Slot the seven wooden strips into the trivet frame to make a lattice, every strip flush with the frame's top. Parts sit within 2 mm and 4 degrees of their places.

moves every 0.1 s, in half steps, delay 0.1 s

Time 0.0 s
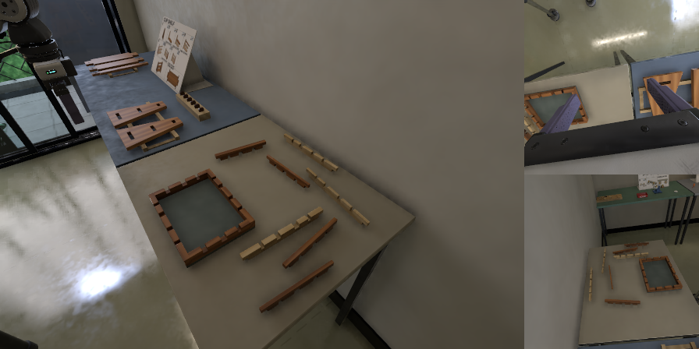C542 R378580397501600500438500578110e301555366

hold
B502498500
B506493500
B512486500
B519479500
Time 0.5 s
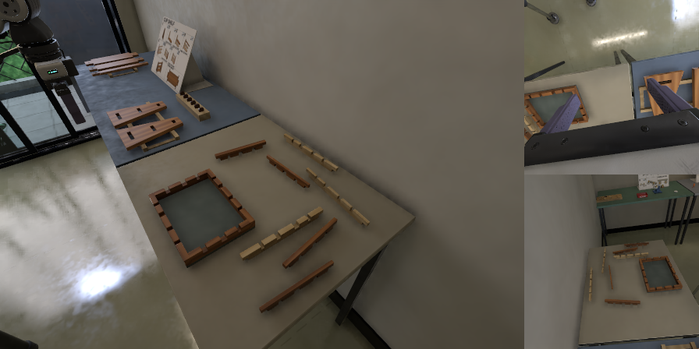C542 R380580397501600500438501578110e302555365

B525472500
B530467500
B534462500
B537459500
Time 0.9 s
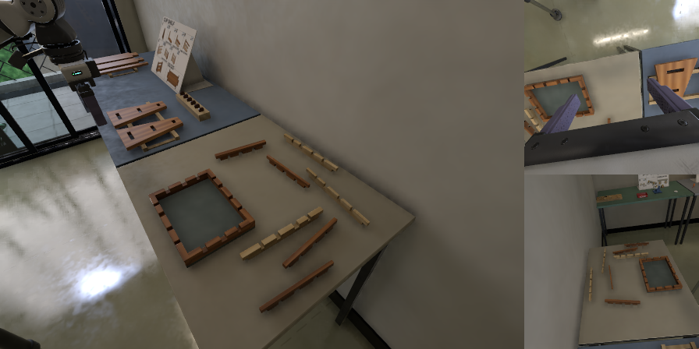C542 R396580394501600500438500578110e316555363

B539457500
B539457500
B538458501
B536460501
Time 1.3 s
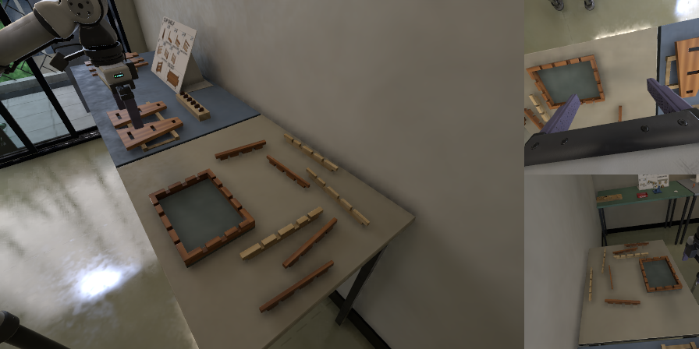C542 R419580390501600500438500578110e339555359

B533463500
B529467500
B524473500
B519479500
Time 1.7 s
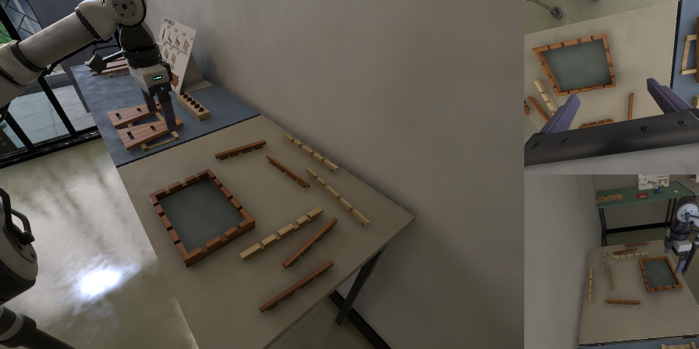C542 R438580387501600500438500578110e359555356

B513486500
hold
hold
hold
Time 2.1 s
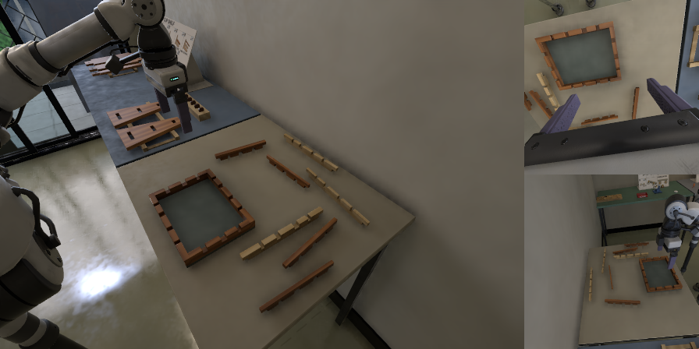C542 R445580386501600500438500578110e367555354

R505502497500500500490e498492498 B500499500
R514508493500500500482e499482496
R521512486e499470494
R528516481500502500473e503462495
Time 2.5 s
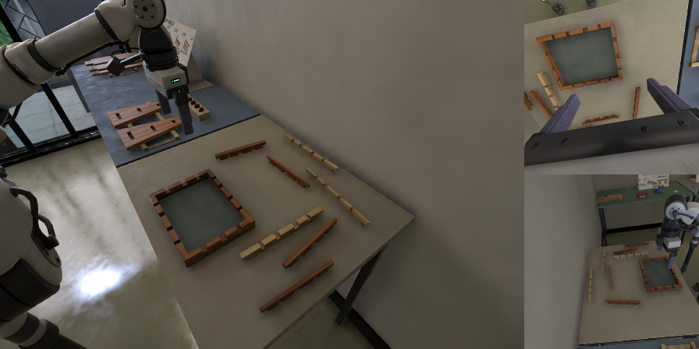C542 R446581385501600500438500578110e367554354

R540524473e511450496
R552530465500502500483e520458504
R563536460500502500500e531480518
R570540457500502500492e541500531
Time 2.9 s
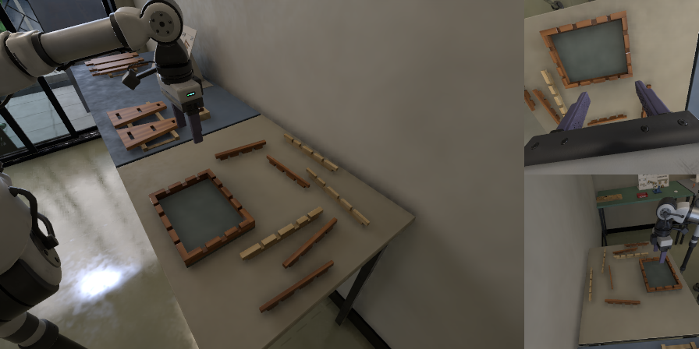C542 R455586379500600500439500579075e369545354

R572542457500502500500e548504534
R572538455500502498492
R570538455500504498500
R570538457500504500491
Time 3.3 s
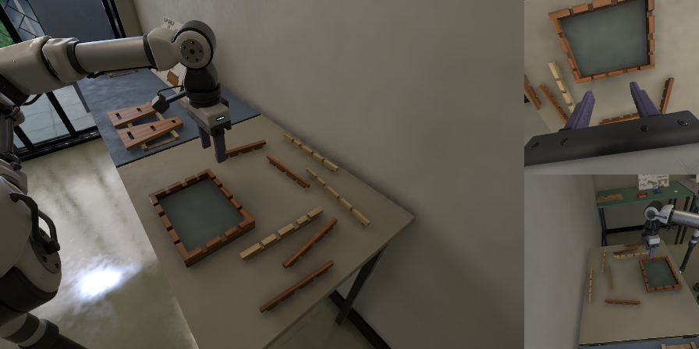C542 R469594370500600501440500580059e379545360

R572540457
R572540457498502500492
R572542457
R570542457500502498500
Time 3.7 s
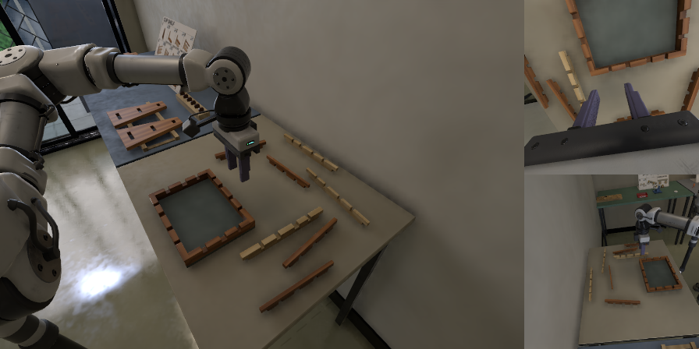C542 R484603361500600500442500581042e392546367

R570542457
R570542457500504500500
R571540459
R569542459
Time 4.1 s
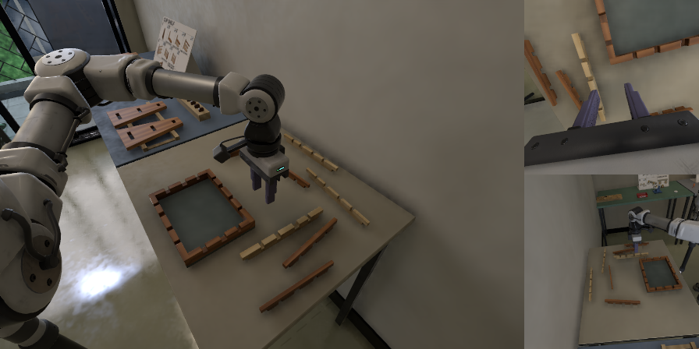C542 R498611352500600500443500582042e408549372

R560546465500502498500
R545550470
R524548484
R507544493
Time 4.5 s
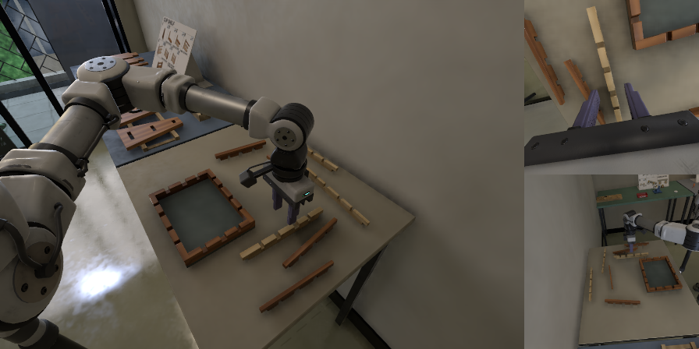C542 R509621345500600500444500583042e423553374

R500532500
R500518500
R500508500
hold
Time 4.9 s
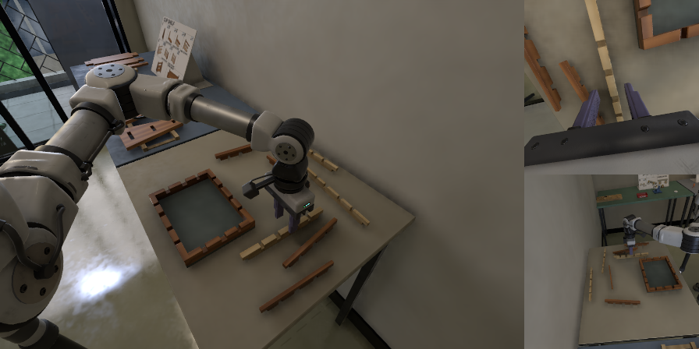C542 R509627345501600500444500583042e424556374

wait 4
R500500502
hold
hold
hold
R500502500
R500508500
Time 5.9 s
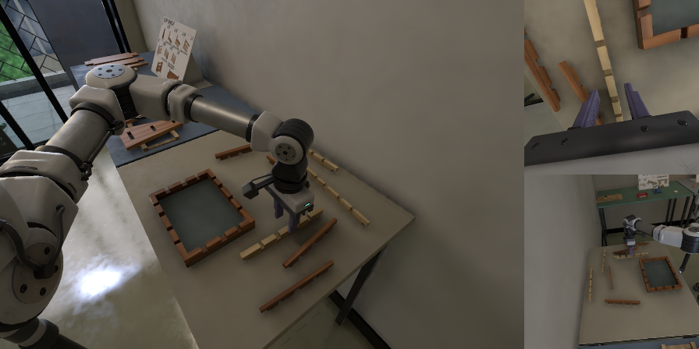C542 R509627346501600500444500583042e424557374

R500514500
R500520500
R500528500
R500536498
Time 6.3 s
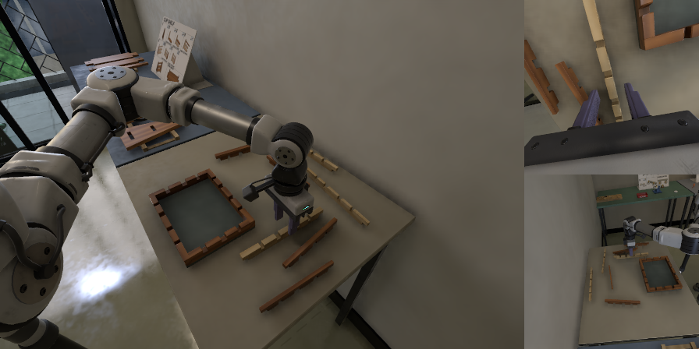C542 R509629346501600500444500583042e424558374

R500534498
R500528498
R500516500
R502510500
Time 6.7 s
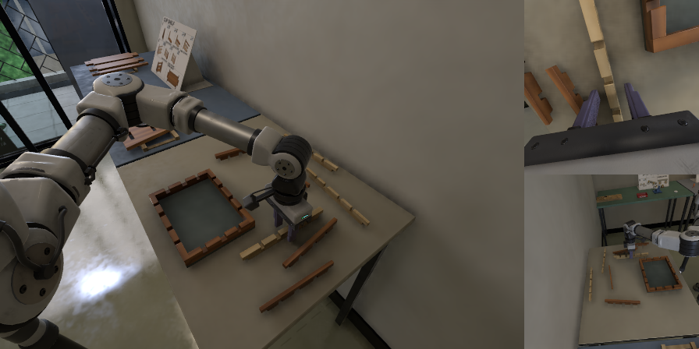C542 R509636345501600500444500583042e425561375

hold
R500502500
hold
R500500502500500500460
R500500500500500500460
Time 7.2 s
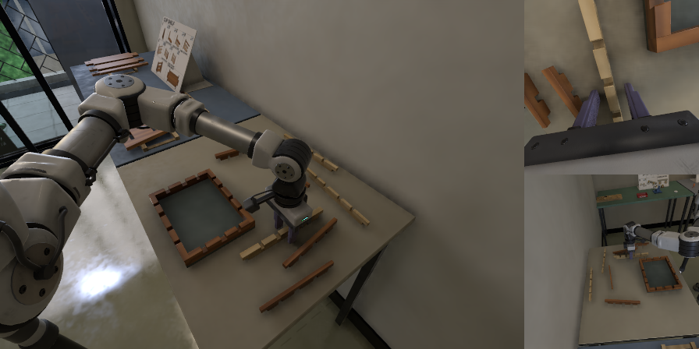C542 R510637345501600500444500583042e426562375

R500500500500500500460
hold
hold
R500500500500500500474
hold
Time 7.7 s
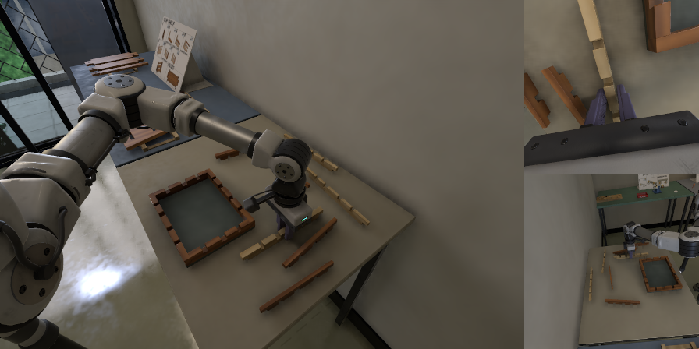C542 R510637345501600500444500583014e426562375

hold
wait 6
R500494500
R500484502
R500470502
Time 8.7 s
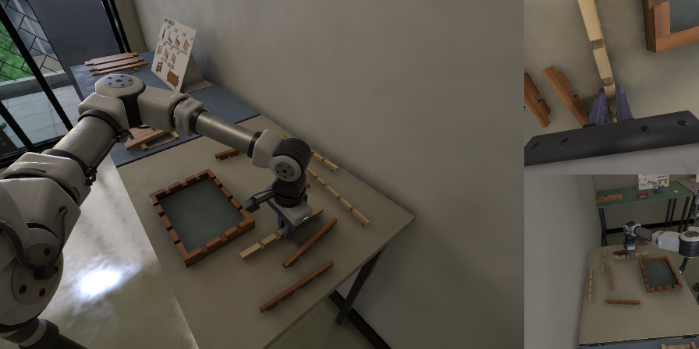C542 R510636345501600500444500583013e426561375

R500458502
R498440502500498500500
R492432500500492500500
R478442506500480500500
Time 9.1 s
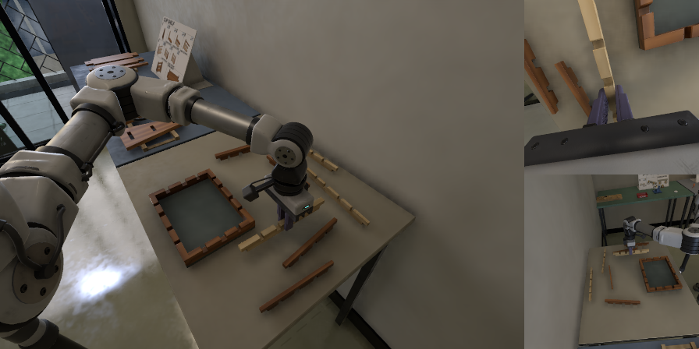C542 R509627346501600500443500582013e424557374

R465464511500470500500
R456482516500464500500
R454492515500464502500
R454498515500462502500
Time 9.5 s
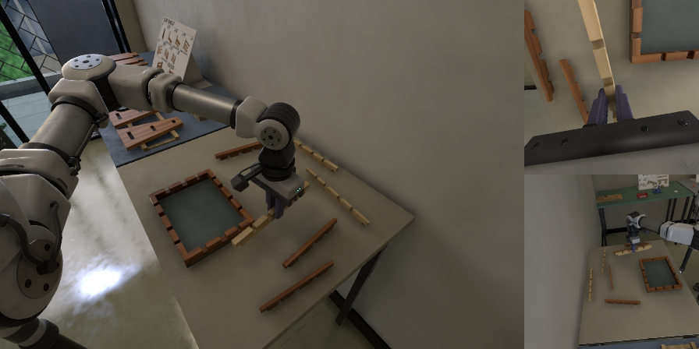C542 R502620348501600501427500569013e417552373

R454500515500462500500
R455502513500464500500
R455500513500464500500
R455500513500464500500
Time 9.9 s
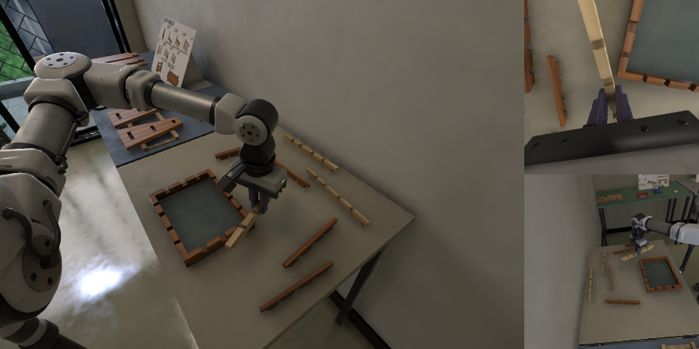C542 R493620351501600501412500548013e407550372

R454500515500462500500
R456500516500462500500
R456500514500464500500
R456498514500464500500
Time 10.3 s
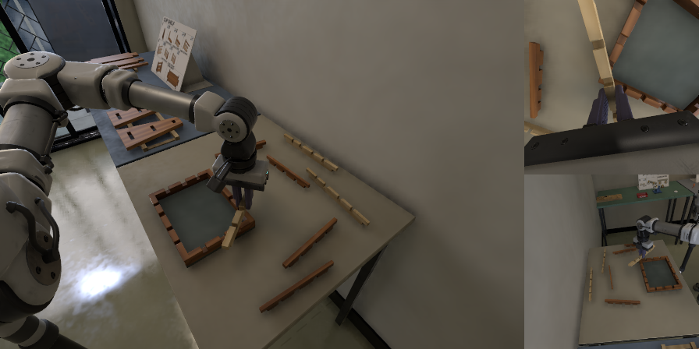C542 R483620354501600501402500519013e394549368

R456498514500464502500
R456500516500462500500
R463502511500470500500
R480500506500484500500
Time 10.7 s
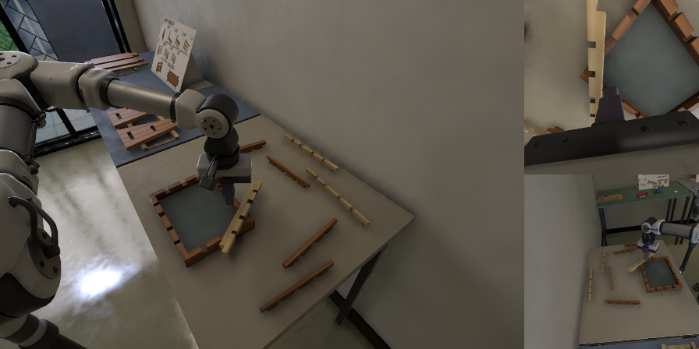C542 R475620357501600501400501497000e387548365

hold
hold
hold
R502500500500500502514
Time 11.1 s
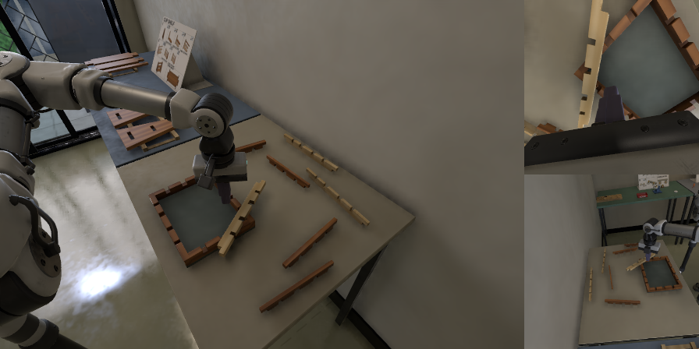C542 R474620358500600501400500493000e384547364

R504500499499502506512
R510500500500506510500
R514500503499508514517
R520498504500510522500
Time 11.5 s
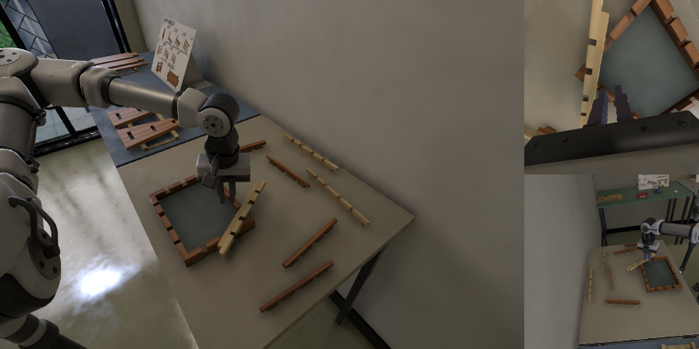C542 R475620358495600501400496495014e388546365

R524498503499512526511
R528498502500514529500
R526500503500514529505
R526498505502514529500
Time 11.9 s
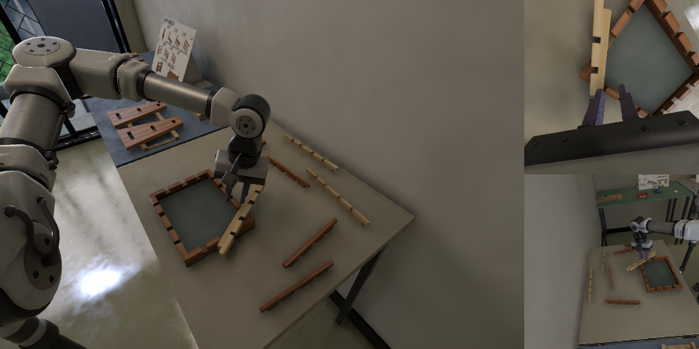C542 R480620358477597502403477504028e403543369

R526498505502514529506
R527496505502514529500
R525496507504514529506
R525496507505514527500
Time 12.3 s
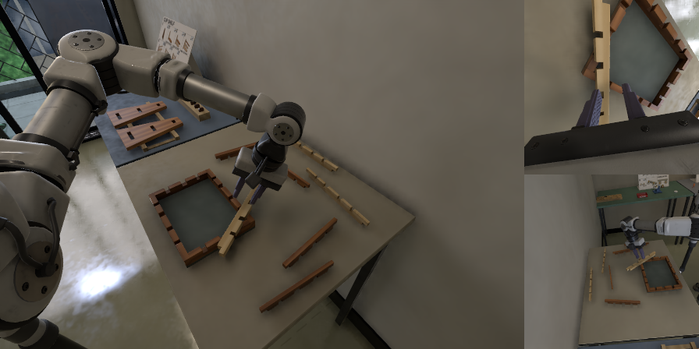C542 R485619359458591506410458513040e421542371

R527496505507514528506
R527496505507514528500
R527496505507514528500e583490482
R527496507507514528500e587478472
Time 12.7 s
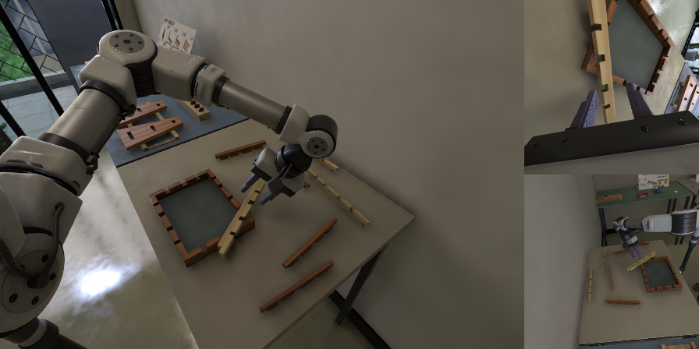C542 R490618361442580514422440519046e439542370

R529496508509514528500e588476467
R529496508509514528500e582494469
R527498507509514526500e573510474
R521502506511512527500e569510471
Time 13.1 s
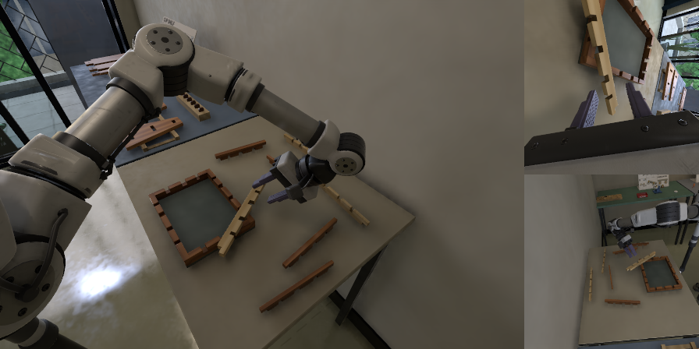C542 R496618362429566525437425522046e456539364

R515510507511510527500e567512469
R502524509511506529500e563518470
R488536510511504527500e552522476
R475534511508502520500e527514487
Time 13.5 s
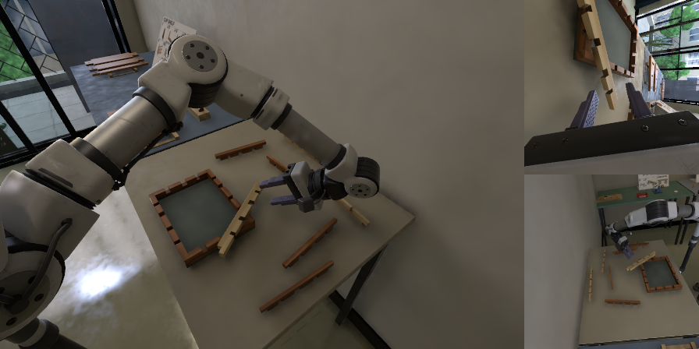C542 R498621364419549533455413519046e469542358

R471524513504502509500e504510501
R473516511
R480510508500500500500
R491506504
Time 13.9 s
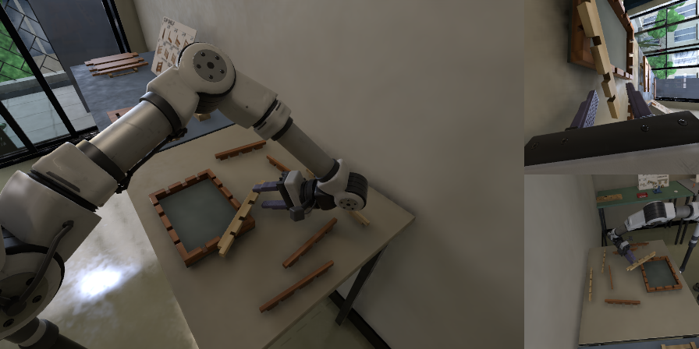C542 R493626366417543535461410517046e472544357

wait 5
R500500498
hold
hold
hold
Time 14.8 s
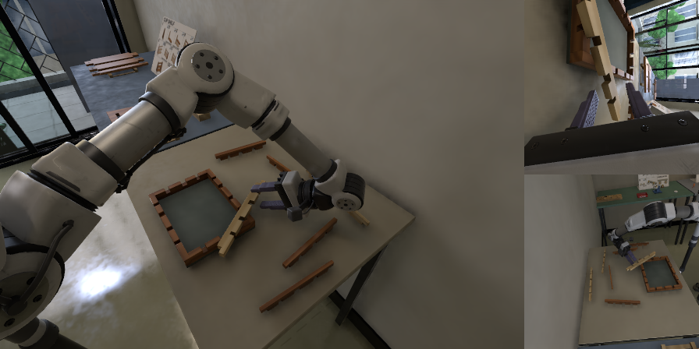C542 R492626366417543535461410517046e471544358

R498500500
R496502501
R491504502
R487504504
R482506507
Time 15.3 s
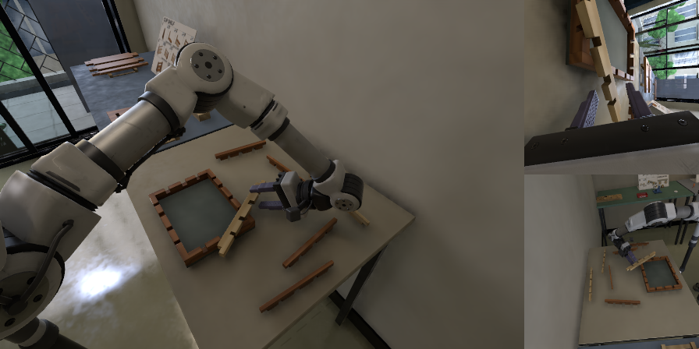C542 R491627366417543535461410517046e471544358

R480508508
R480508508502500500500
R484506507
R489504504
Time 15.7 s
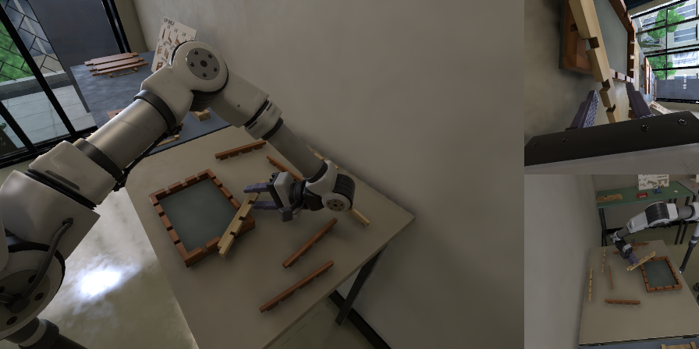C542 R487628368417542536461409516046e468544360

R493502503
hold
hold
R500500500500500500493
hold
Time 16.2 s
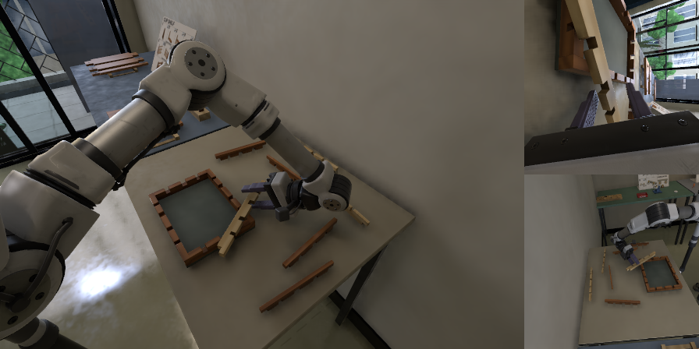C542 R486628368417542536461409516046e467544360

hold
hold
R500500500500500500494
hold
